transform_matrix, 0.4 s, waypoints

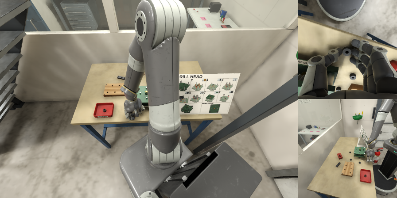R 390 -45 24, 0 1 -100, 32 95 1, 26, tips 0 -27 177, 30 19 178, 0 22 178, -30 19 178. Base. Head -36 55. Camera -2 114 795, 46 -34 -82, -59 -81 0
matrix: -0.946 0.324 0.001 0.390 0.324 0.946 0.007 -0.045 0.002 0.007 -1.000 0.024; gripper: 0.026; thumb: 0.000 -0.027 0.177; index: 0.030 0.019 0.178; middle: 0.000 0.022 0.178; ring: -0.030 0.019 0.178
base: 0.000 0.000 0.000
head: -0.629 0.960

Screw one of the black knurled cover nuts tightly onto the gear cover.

matrix: -0.946 0.323 0.003 0.390 0.323 0.946 0.015 -0.044 0.002 0.015 -1.000 0.022; gripper: 0.009; thumb: 0.000 -0.020 0.174; index: 0.030 0.020 0.177; middle: 0.000 0.019 0.177; ring: -0.030 0.019 0.177
base: 0.000 0.000 0.001
